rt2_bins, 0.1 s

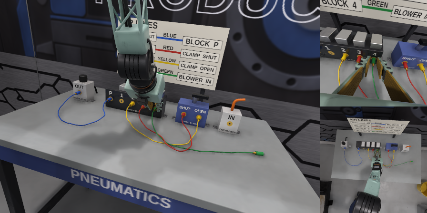R 994 -199 932, 76 0 -66, 0 -100 0, 27. Camera 271 -383 1241, 90 20 -38, 26 -96 11

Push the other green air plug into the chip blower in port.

0 122 127 136 128 128 128 217
